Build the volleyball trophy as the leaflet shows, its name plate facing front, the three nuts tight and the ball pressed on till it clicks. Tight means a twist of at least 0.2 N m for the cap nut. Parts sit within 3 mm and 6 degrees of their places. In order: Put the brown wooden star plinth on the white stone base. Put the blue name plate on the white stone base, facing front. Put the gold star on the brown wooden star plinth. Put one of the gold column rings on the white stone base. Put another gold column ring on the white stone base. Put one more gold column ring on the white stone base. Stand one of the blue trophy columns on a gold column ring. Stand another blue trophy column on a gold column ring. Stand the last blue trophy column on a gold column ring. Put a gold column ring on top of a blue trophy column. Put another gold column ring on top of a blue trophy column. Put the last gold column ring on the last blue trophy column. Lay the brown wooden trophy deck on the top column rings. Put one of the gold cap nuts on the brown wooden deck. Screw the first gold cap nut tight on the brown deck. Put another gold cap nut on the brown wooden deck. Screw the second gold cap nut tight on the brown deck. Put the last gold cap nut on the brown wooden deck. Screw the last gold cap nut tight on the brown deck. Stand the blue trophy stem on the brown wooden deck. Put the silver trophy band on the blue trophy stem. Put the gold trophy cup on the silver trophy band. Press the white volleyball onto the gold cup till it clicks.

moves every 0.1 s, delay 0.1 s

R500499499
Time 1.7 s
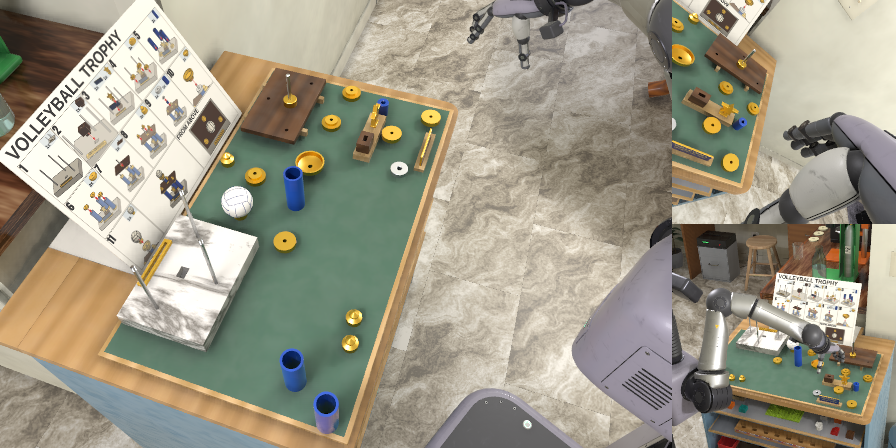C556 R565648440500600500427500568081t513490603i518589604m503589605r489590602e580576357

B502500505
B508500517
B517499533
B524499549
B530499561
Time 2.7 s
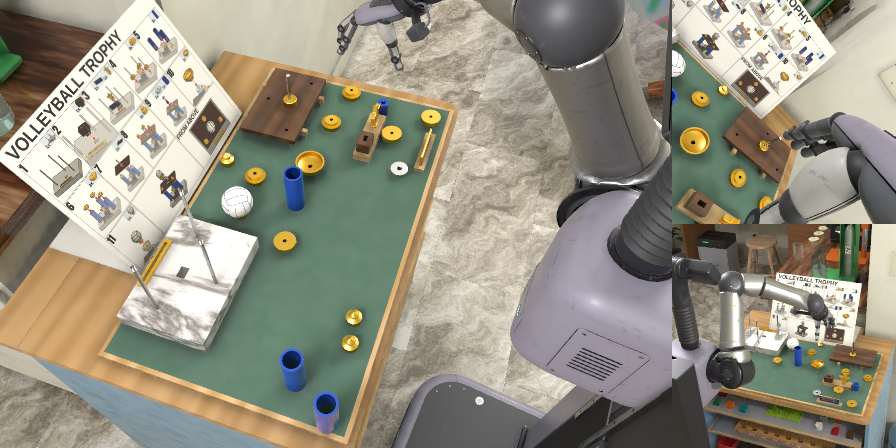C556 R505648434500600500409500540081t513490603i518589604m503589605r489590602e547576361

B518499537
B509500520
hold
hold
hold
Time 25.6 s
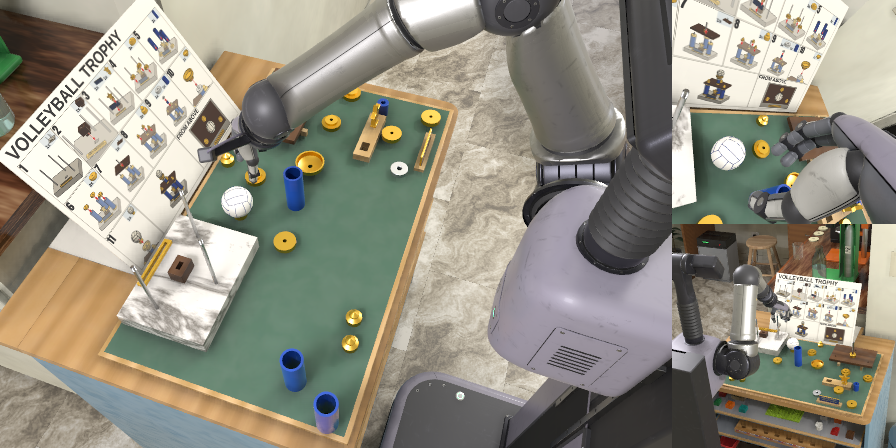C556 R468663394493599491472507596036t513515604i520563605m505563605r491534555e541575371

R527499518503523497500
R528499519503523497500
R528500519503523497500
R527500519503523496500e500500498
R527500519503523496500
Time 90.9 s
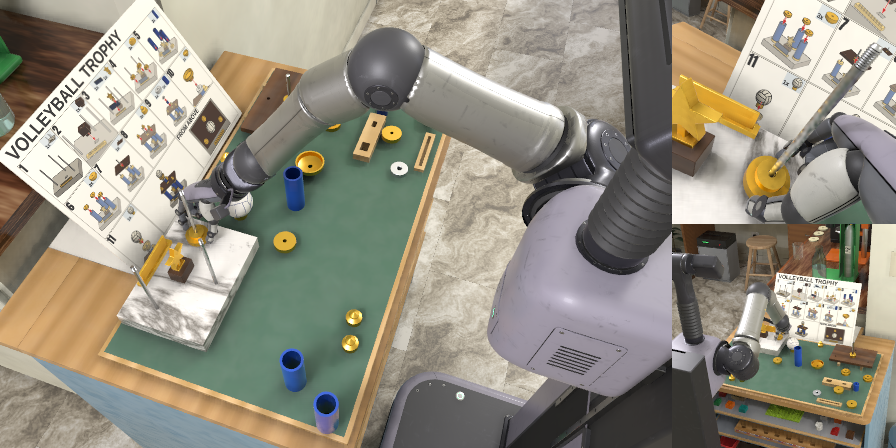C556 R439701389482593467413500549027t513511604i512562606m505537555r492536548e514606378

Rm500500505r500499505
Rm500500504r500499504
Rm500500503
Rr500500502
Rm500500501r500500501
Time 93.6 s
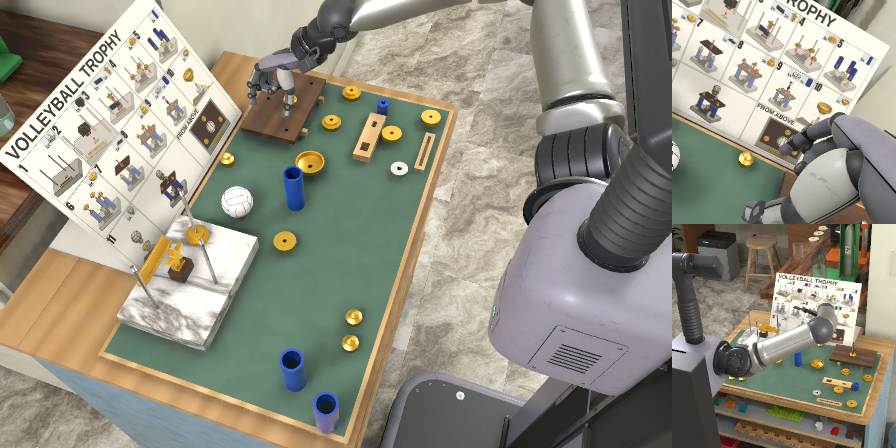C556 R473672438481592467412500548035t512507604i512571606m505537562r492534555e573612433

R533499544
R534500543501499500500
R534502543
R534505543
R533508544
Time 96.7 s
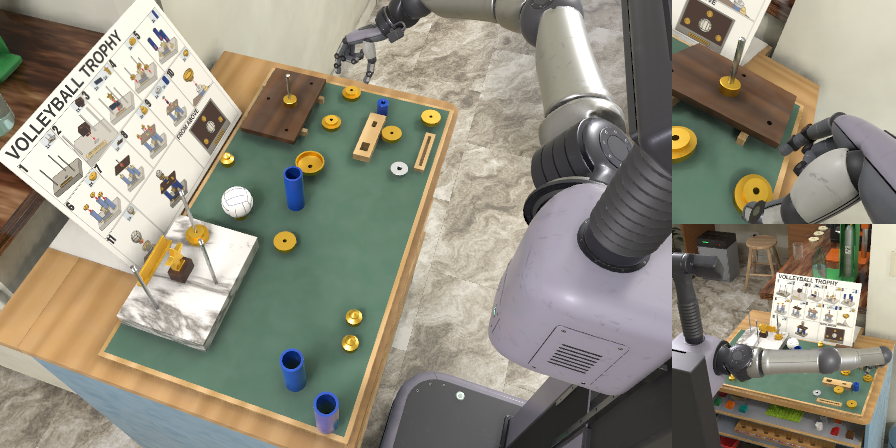C556 R508699485482593466411500546035t512507604i512571606m505537562r492534555e580632437

R500518498
R500521498
R500520499
R500517499
R500512499
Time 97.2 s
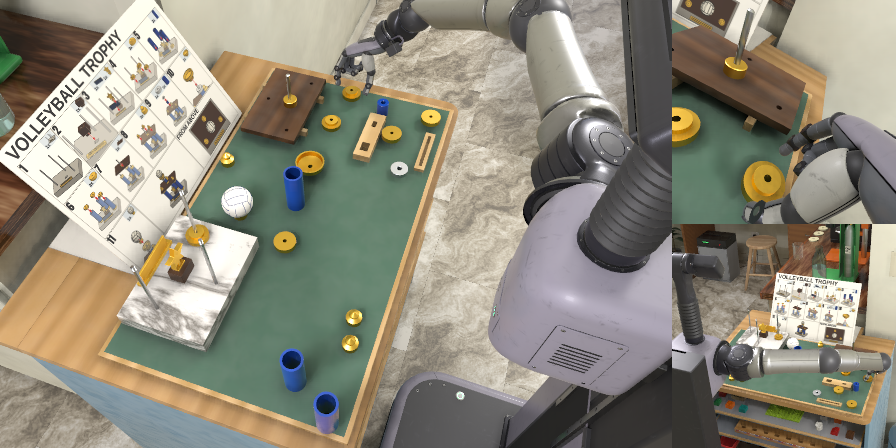C556 R508707485482593466411500546035t512507604i512571606m505537562r492534555e577635437

R500507499
R500503499
hold
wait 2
Rt500505500i500496500
R501498498
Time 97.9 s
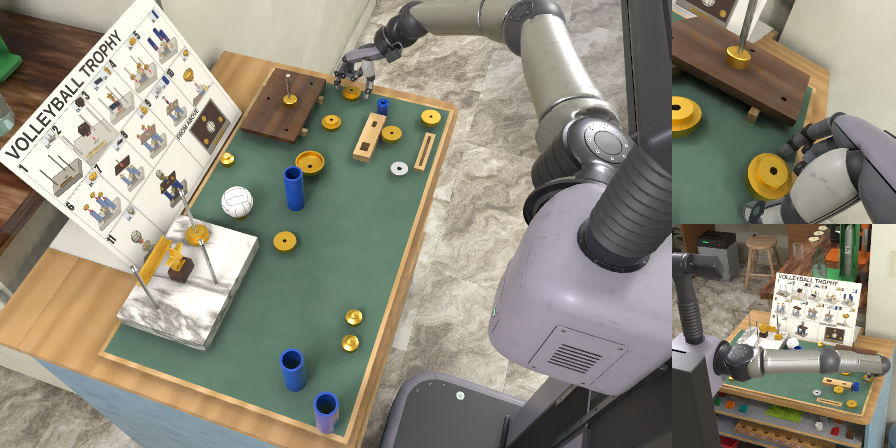C556 R508710485482593467411500546035t513507604i512571606m505537562r492534555e575636437

Rt500505500i500496500
Rt500504500i500495500
Rt500504500i500495500
Rt500504500i500495500
Rt500504500i500494500
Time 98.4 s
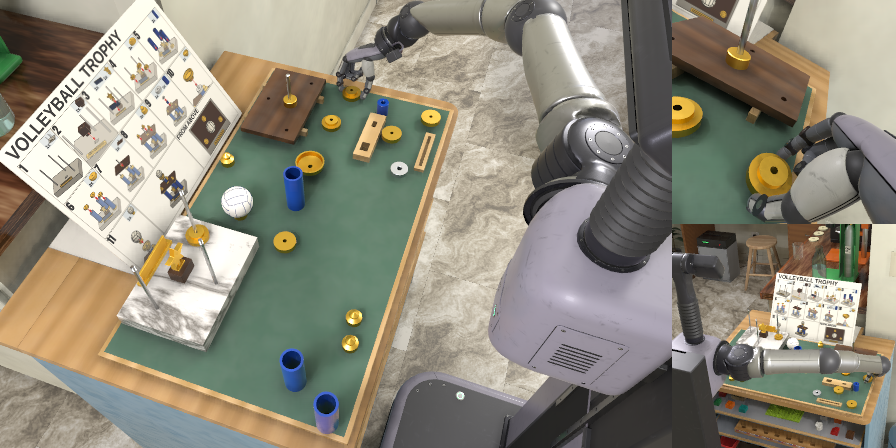C556 R508709484482593467411500546023t513514605i512563606m505537562r492534555e576636437

Rt500504500i500494500
Rt500501500i501497500
Rt500507499i501492498m500500499r500500499
Rt501513498i502487497m500500497r500500497
Rt501515497i502486496
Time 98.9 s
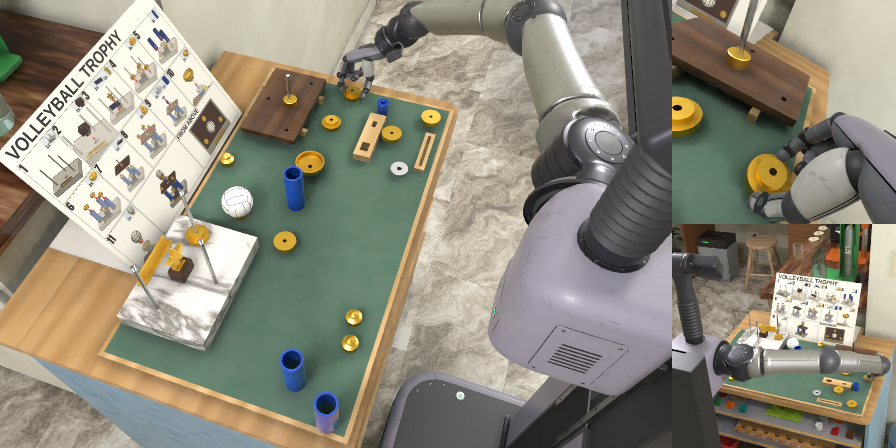C556 R508709484482593467411500546021t513515605i513560605m505537561r492534554e576636437

Rt501516497i501485497m500500497
Rm500500497r500500498
Rr500500498
Ri502485496m500500497r500500498
hold
Rm500500498r500500498
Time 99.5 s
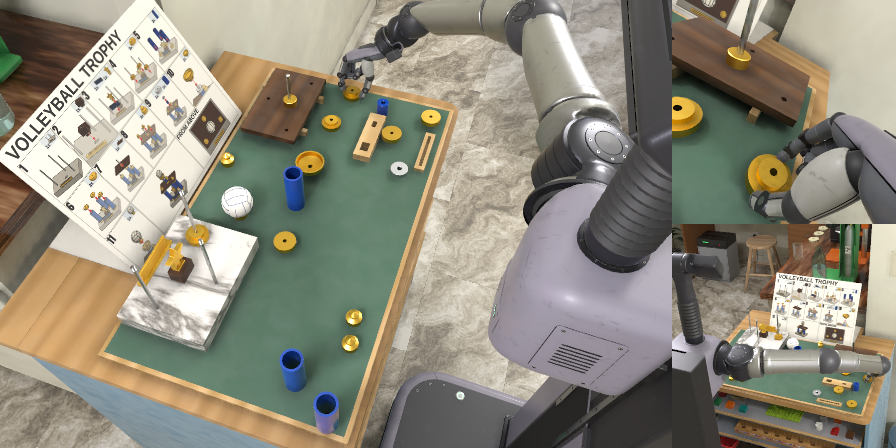C556 R508709484482593467411500546020t513515605i512560606m505537556r492534550e576636437

Rm500500498
hold
R500496499m500501498r500501498
R500493499
R500487499
R500482499
R500477499r500501500
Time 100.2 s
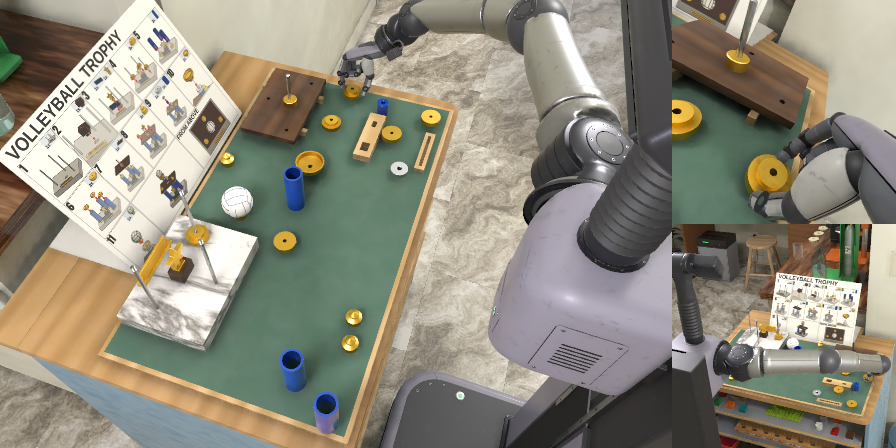C556 R508707485482593467411500546021t513515605i512559605m505538553r492535547e577634437

R501473499
R501467498
R500463497
R499458496e517495498
R497456493
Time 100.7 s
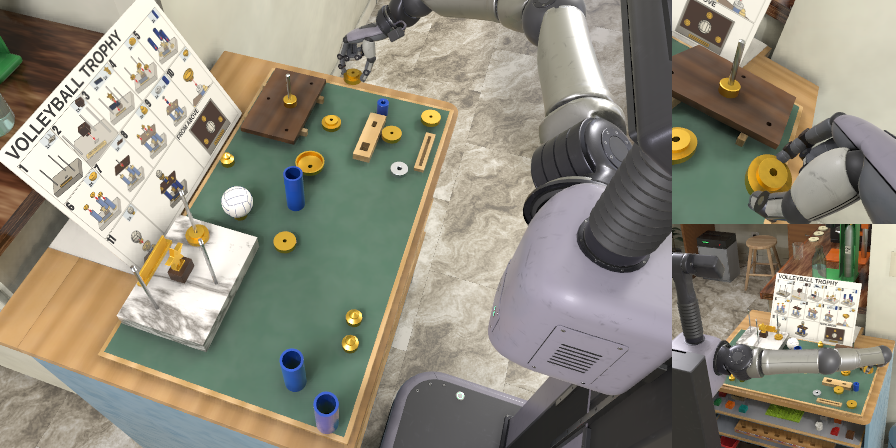C556 R508694484482593467411500546021t513515605i512559605m505538553r492536547e584630436

R493460483
R489466473
R485474464
R482479459
R481482457
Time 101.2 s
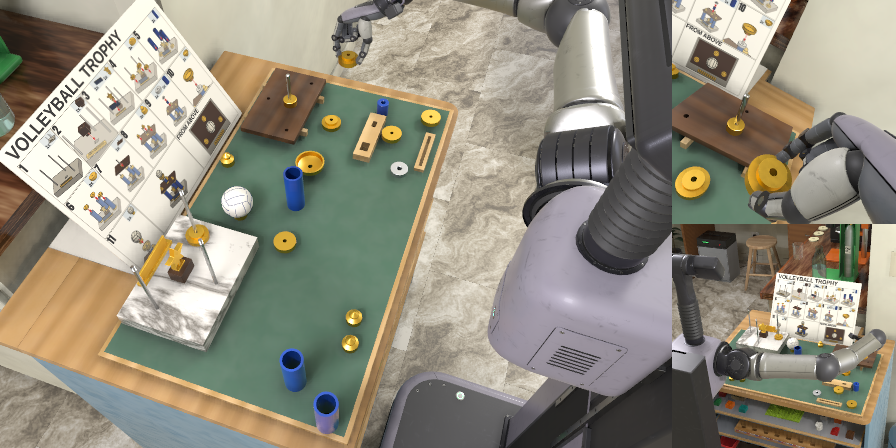C556 R504679475482593467411500547021t513515605i512559605m505538553r492536547e592634435

R480483457500501500500e507509499
R480484457
R480484456
R481486456
R481486458e495492501
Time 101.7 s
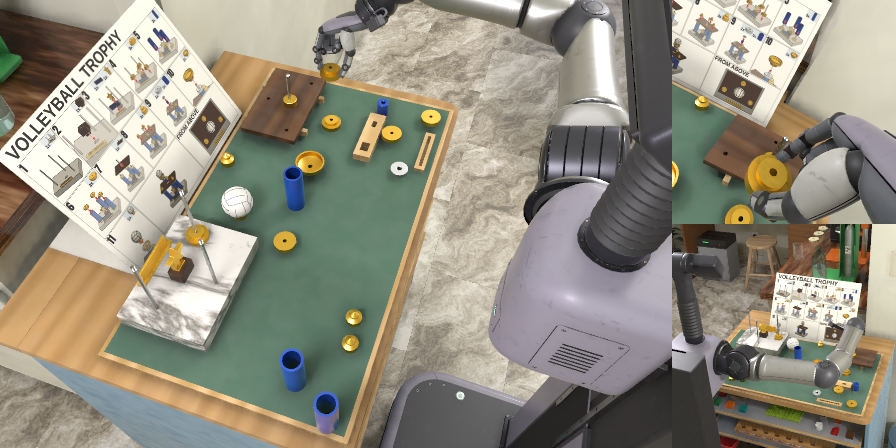C556 R495672456482593467412500547021t513515605i512559605m505538553r492536547e594635435

R481486459500501500500
R481485459e491486501
R481484458
R481486456
R481486457e485476500
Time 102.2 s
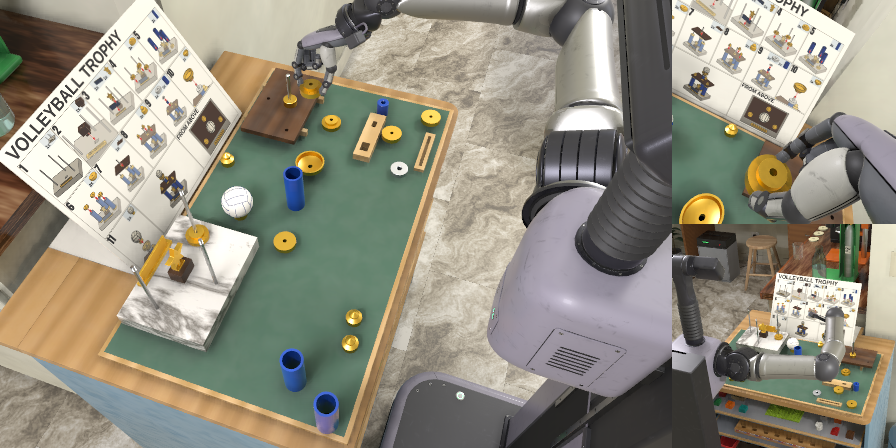C556 R487666439482593467412500548021t513515605i512559605m505538553r492536547e589627435

R481486458
R480487459499501500500
R480488458
R480491457
R479493456e473474492
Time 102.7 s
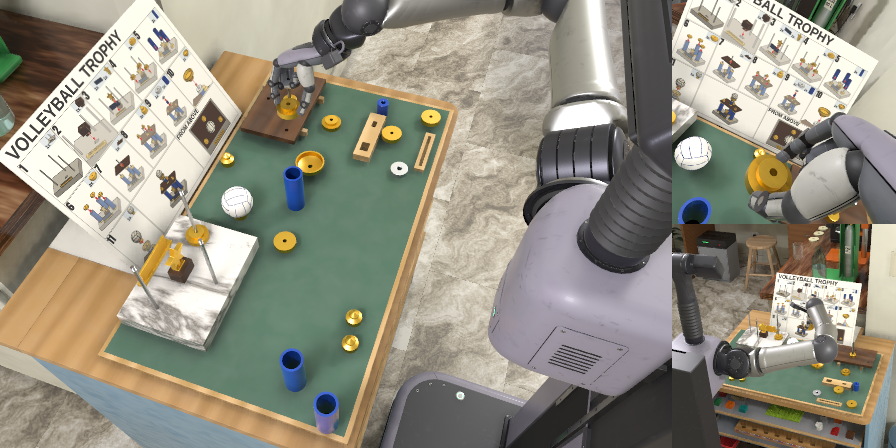C556 R478661421482593467413500549021t513515605i512559605m505538553r492536547e580615434

R478496456
R477497455
R477497456
R478497456
R479497456
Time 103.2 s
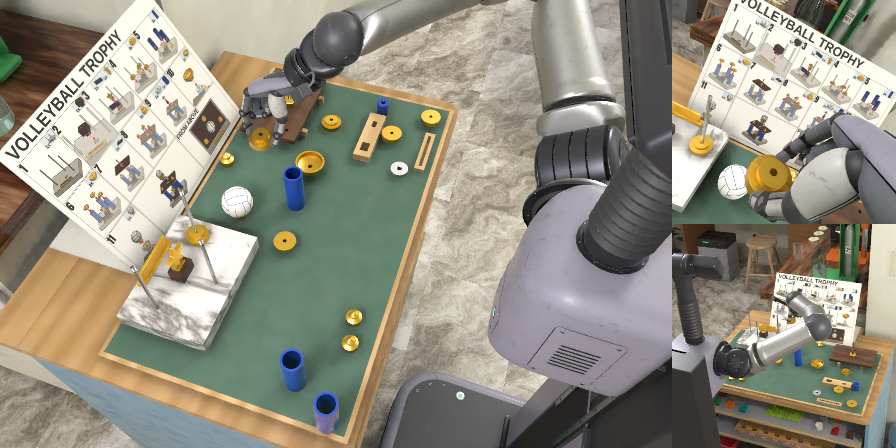C556 R468659402482593467413501549021t513515605i512559605m505538553r492536547e565603428

R480498456
R479498457
R478499457
R478499455
R478500455e465491474
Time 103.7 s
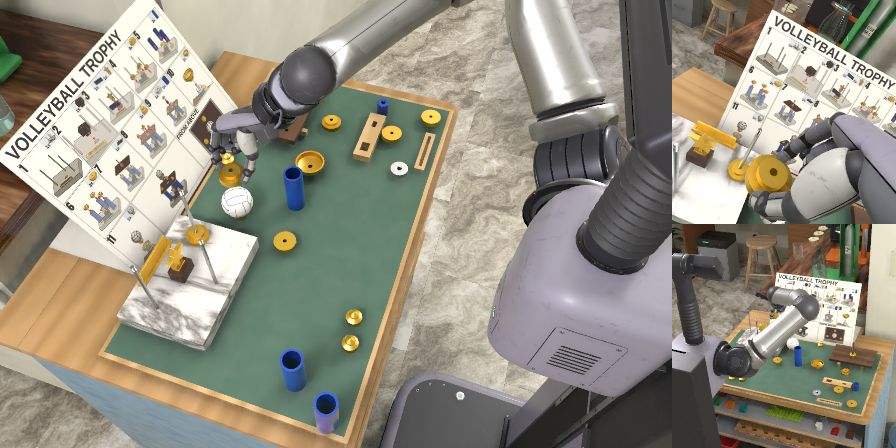C556 R459659383482593467413501549021t513515605i512559605m505538553r492536547e550595417

R480499458
R481500462
R485505471t500516497
R489512479
R494516488
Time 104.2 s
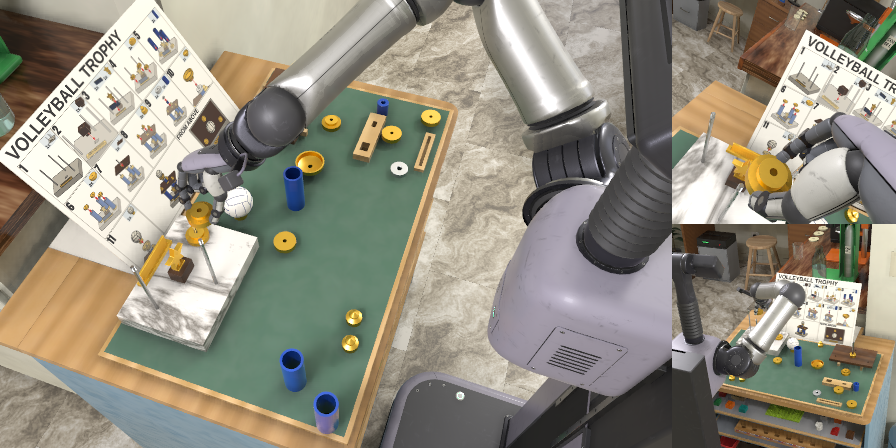C556 R450660367482593467413501549021t512515605i512559605m505538553r492536547e538594408

R498516494
R500513498
R501510500
hold
hold
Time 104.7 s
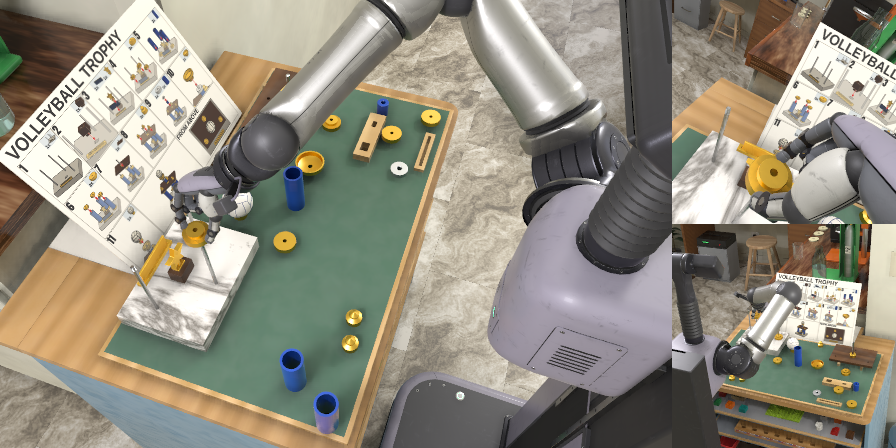C556 R449666365482593467413500549021t512515605i512559605m505538553r492536547e535595407

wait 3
R501500499
hold
R501502500
R501503500501500500500
R501504499
R500503498
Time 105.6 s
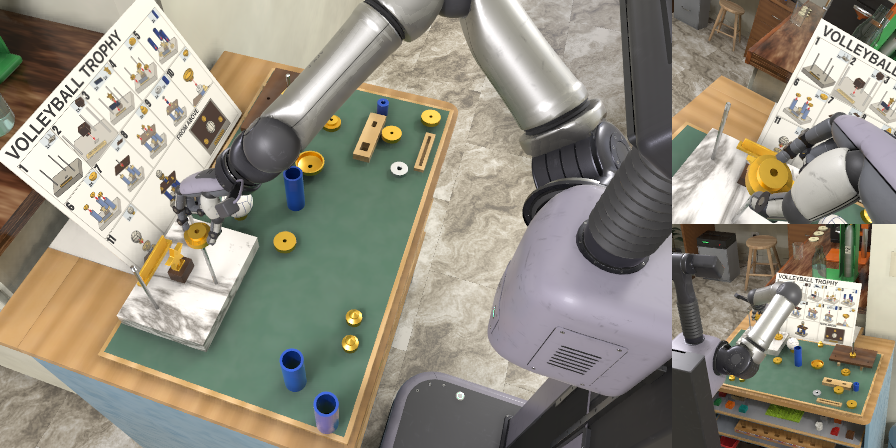C556 R449667366482593467413500549021t512515605i512559605m505538553r492536547e535595407

R500503498
R500503499
R501504499
R501504499e498505503
R500505499
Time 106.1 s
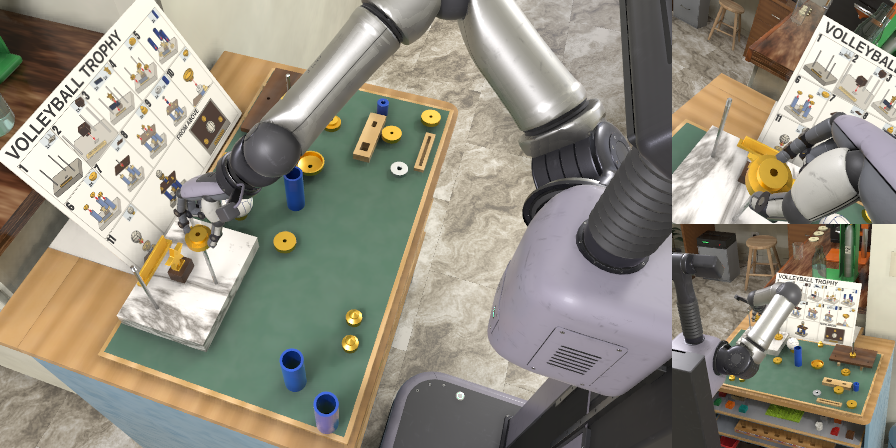C556 R449669366482593467413500549021t512515605i512559605m505538553r492536547e534596407

R500505500
R501506500
R501507500
R501507499
R500507500
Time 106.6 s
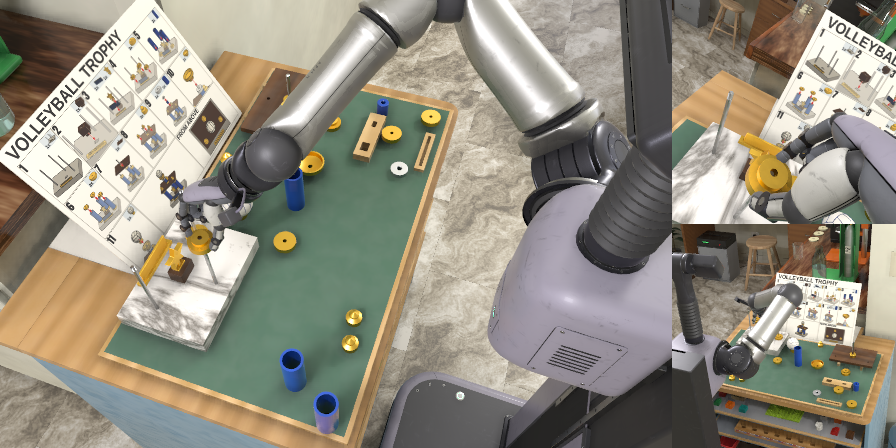C556 R450672366482593467413500549021t512515605i512559605m505538553r492536547e533598407

R501506499
R501506499
R501506499500501500500
R501506500500502500500
R501506500500504500500
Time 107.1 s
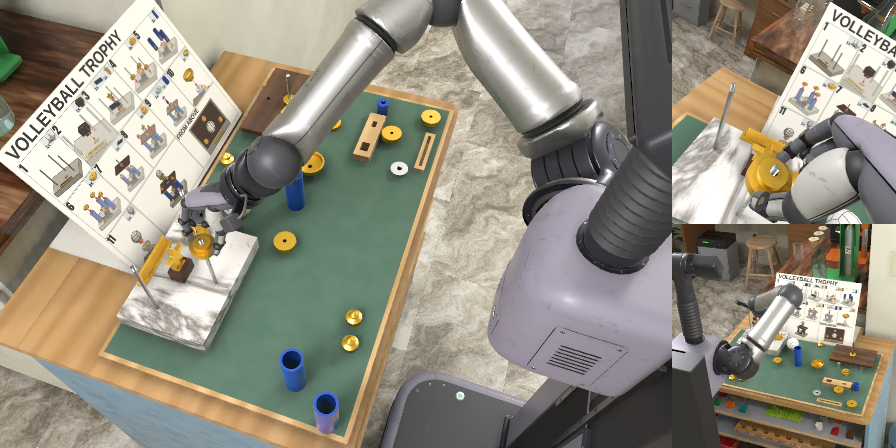C556 R450675366482593467413500550021t512515605i512559605m505538553r492536547e532599407

R501506500500504501500
R501507500500505500500
R501507500500504500500
R501507499500505500500
R501507499500504500500
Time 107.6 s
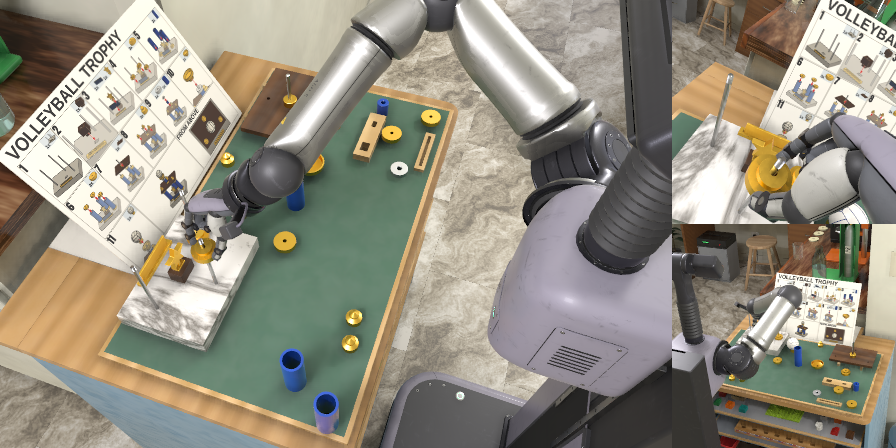C556 R450678366479593468416500555021t512515605i512559605m505538553r492536547e530601407

R501506499500505500500
R501506499500504500500
R500507499501505500500
R500507499501504500500
R500507499500504500500
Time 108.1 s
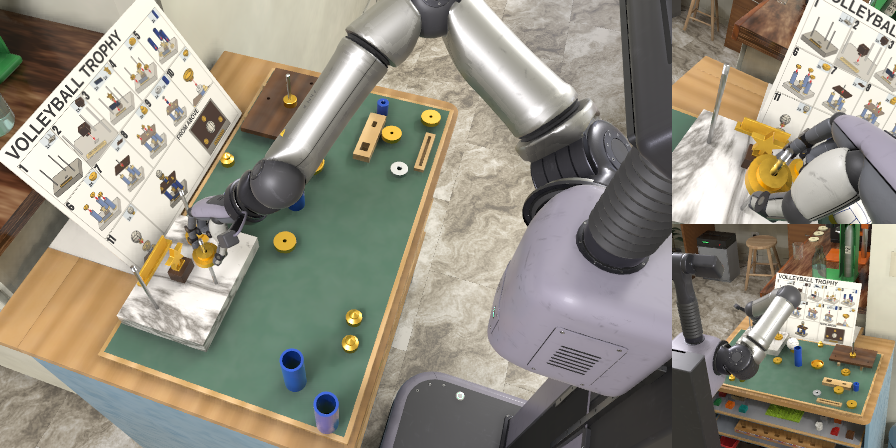C556 R450681366478593470420500560021t512515605i512559605m505538553r492536547e529602406

R500506499500504500500t502516497i503486497
R501506499500505500500
R501506499500505500500
R501506499500504501500
R500506499500504501500
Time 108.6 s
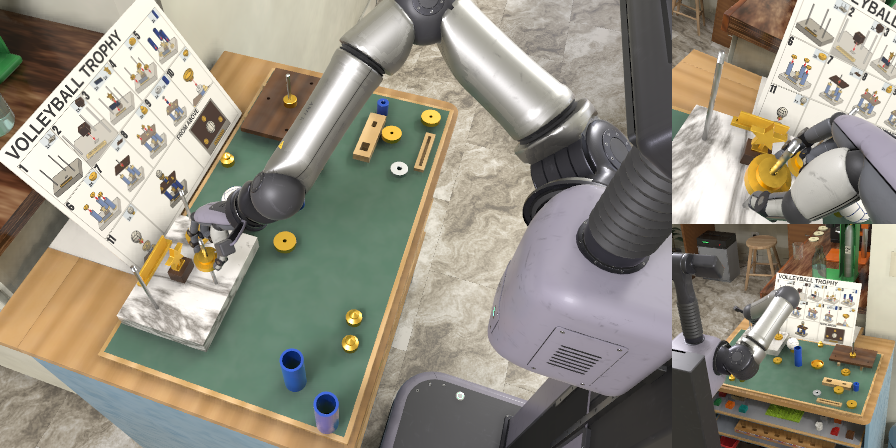C556 R450685366475593472425500566020t513516605i514560606m505538553r492536547e526604404

R501506500500504500500
R501506500500505500500
R501507500500505500500
R500507499501505500500
R500506499501504500500
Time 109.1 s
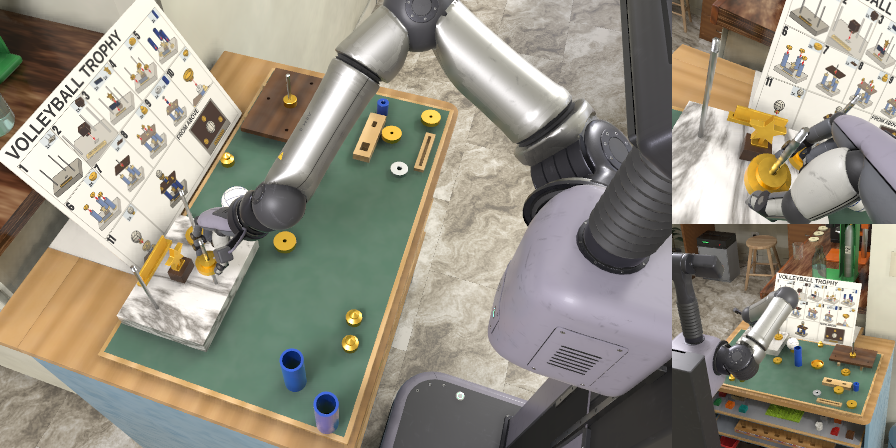C556 R450687366473593473429500570020t513516605i514560606m505538553r492536547e525605403

R500506499500504500500
R500507500500504500500
R500507500500504500500
R500507500500503500500
R500507499500503500500
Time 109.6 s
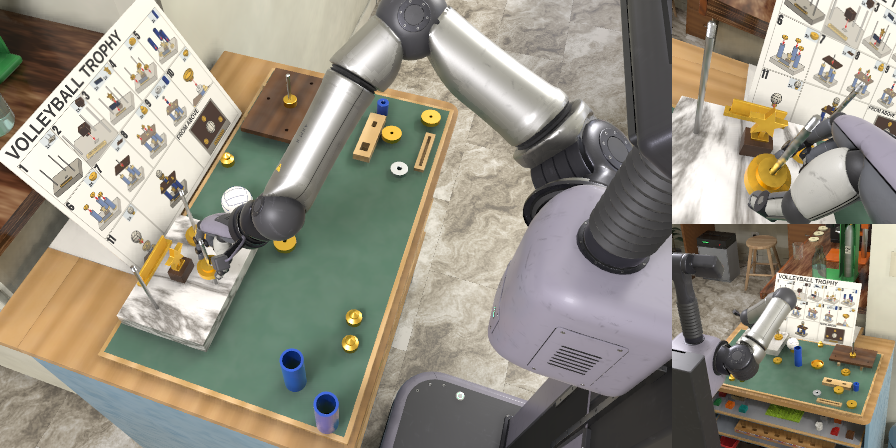C556 R450690366472593475433500575021t513515605i514559606m505538553r492536547e523607402

R500507499
R500507499
R500507500
R500506500t503516496i501486496
R500506500
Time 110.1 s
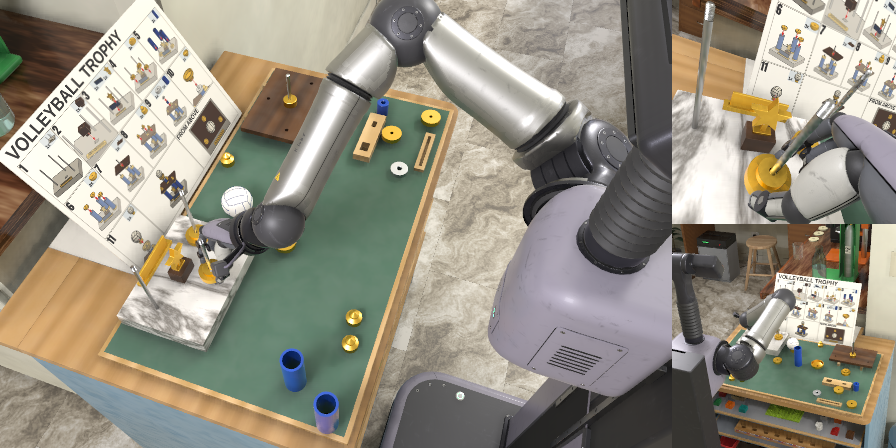C556 R450694366471593476435500576021t513515605i514559606m505538553r492536547e521609401

R500506500
R501507499
R501507499
R501507499
R500507500
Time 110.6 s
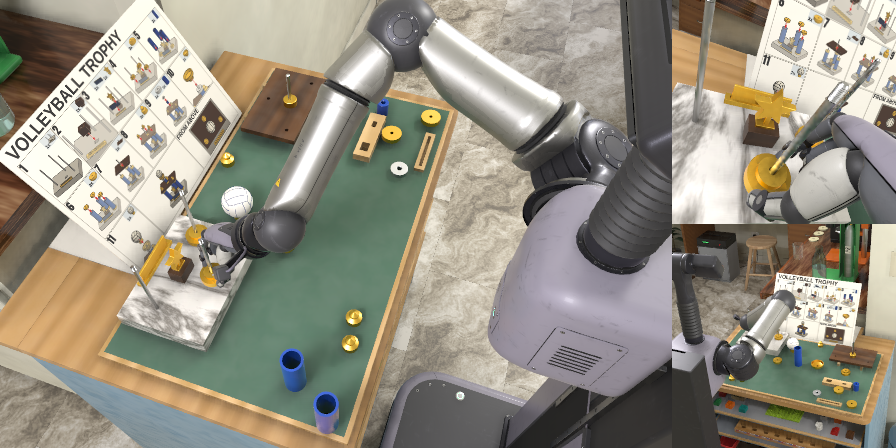C556 R450696366471593476435500576021t515515604i513559605m505538553r492536547e520611401

R500506499t500516497i501487497
R500506499
R500506499
R500506500
R500504500
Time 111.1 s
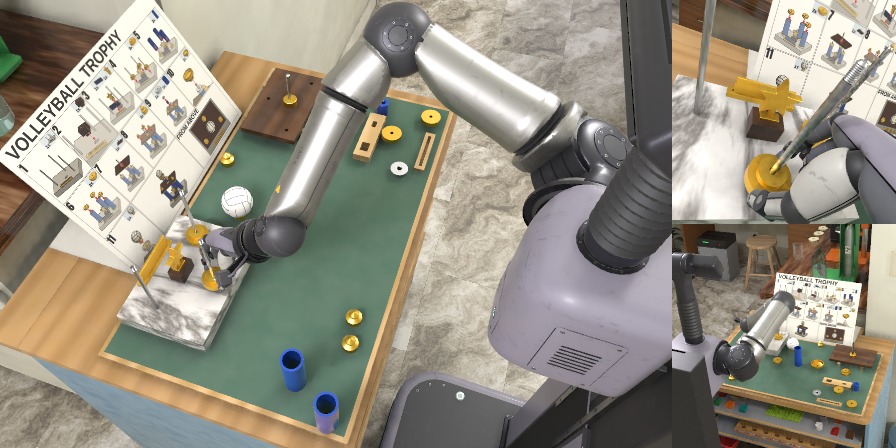C556 R450700366471593476435500576021t514515604i512559605m505538553r492536547e519613400

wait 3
Rt500508499i501493499
Rt500501500i500499500
Rt500499500i500502500
Rt500498500i500503500
Rt500497500i500504500
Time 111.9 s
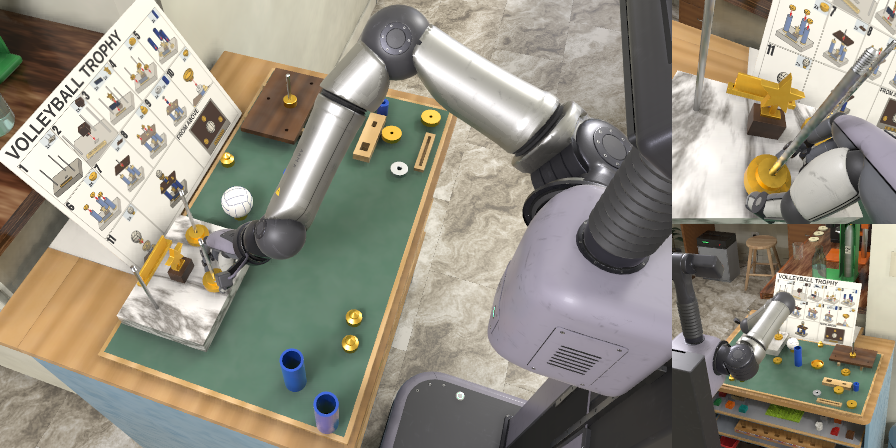C556 R450701366471593476435500576024t514513605i512561605m505538553r492536547e519614400

Rt500493500i500509500m500499502r500499502
Rt499493500m500500505r500499504
Rt499496500m500500506r500499504
Rt499500500m500500505r500499505
Rm500500504r500499504
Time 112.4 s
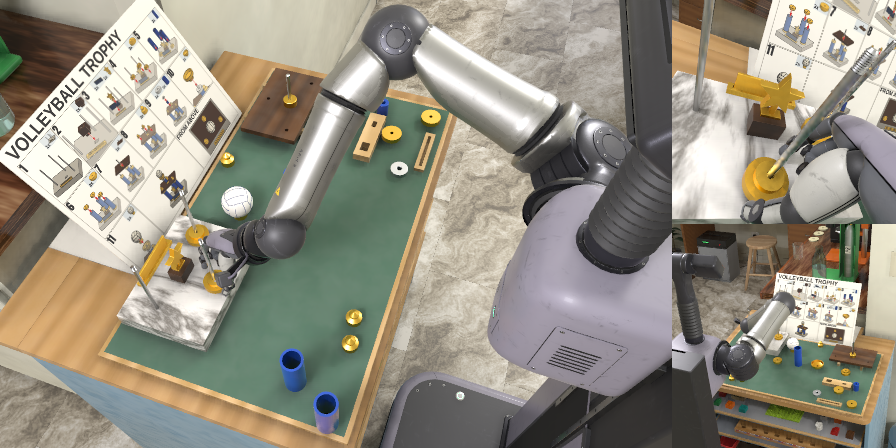C556 R450701366471593476435500576035t513507605i512570605m505537558r492534552e519614400

Rm500499504
Rr500500502
hold
hold
R502496500
R503492501
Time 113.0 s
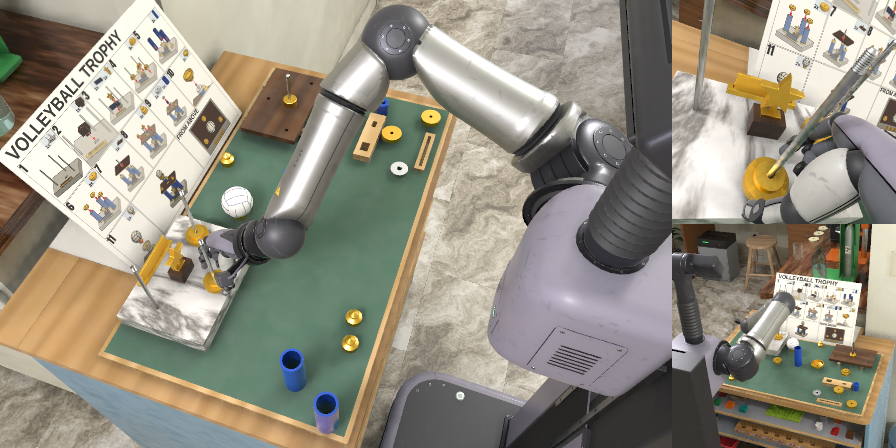C556 R450701366471593476435500576033t513508605i512570605m505536562r492534555e519613400

R505484504
R507478506
R511471509
R514466512
R518462517
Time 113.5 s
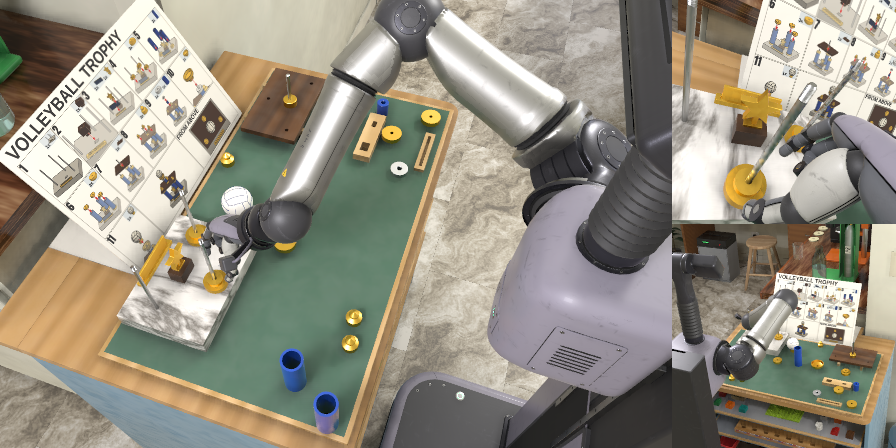C556 R453691369471593476435500576033t513508605i512570605m505536562r492534555e525606404

R521460522e536476523
R524461528
R526465533500502500500
R527474539500504500500
R527483544500506500500
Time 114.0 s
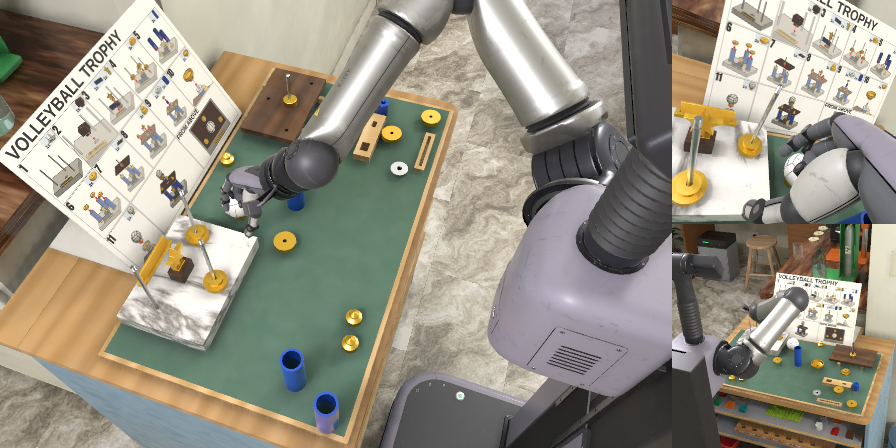C556 R463675382470592476437500577033t513508605i512570605m505536562r492534555e542597415

R526492547500507499500
R525497549500508499500
R524499550501509499500
R523500551501509500500
R522500551501509500500e540517520
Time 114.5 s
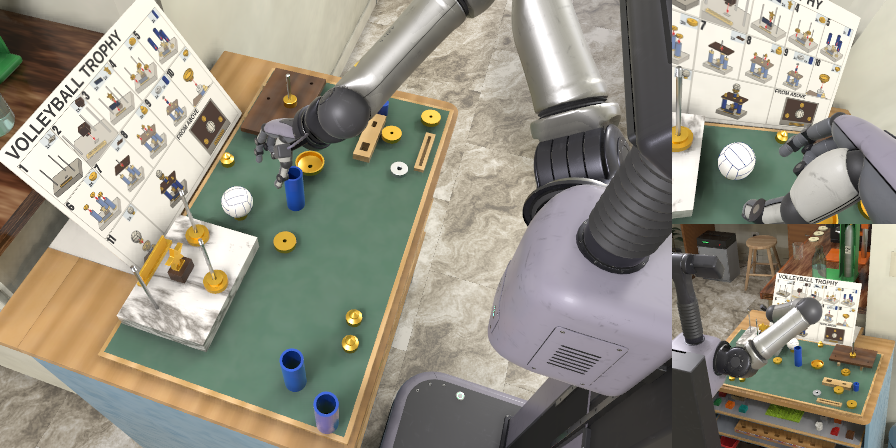C556 R474673404468593480446500584033t513508605i512570605m505536562r492534555e561599425

R522500550500509500500
R522500549500509500500
R523500549500509500500
R523501549501508499500
R523501550501508499500e538535512
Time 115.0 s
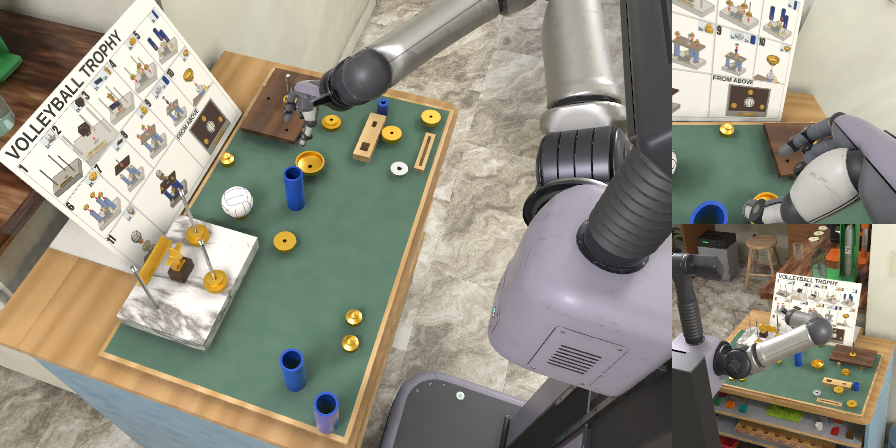C556 R484673427465592484458500591033t513508605i512570605m505536562r492534555e578609432

R521503550501507500500e538552513
R520506551500506500500e536567511
R518511551
R518515550
R516521548e517541497
